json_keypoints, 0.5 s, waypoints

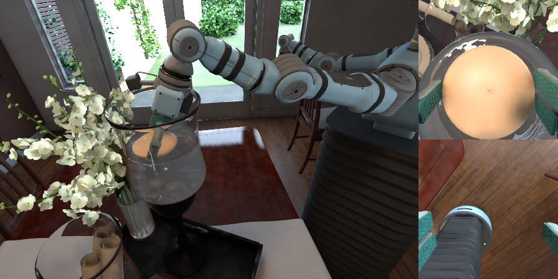R 552 -212 279, 0 0 -100, 0 -100 0, 120. L 369 709 483, 27 31 -91, 73 -68 -1, 101. Camera -32 919 779, 60 -57 -57, -72 -69 -6
{"right": {"points": [552.6, -212.2, 398.7, 552.5, -142.3, 278.6, 552.5, -282.2, 278.7]}, "left": {"points": [336.0, 671.0, 591.8, 413.0, 667.7, 481.8, 324.4, 749.7, 483.5]}}

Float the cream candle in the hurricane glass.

{"right": {"points": [552.5, -212.5, 398.7, 552.3, -142.6, 278.7, 552.4, -282.6, 278.7]}, "left": {"points": [336.3, 671.1, 592.2, 418.7, 662.8, 482.1, 319.1, 754.9, 484.2]}}
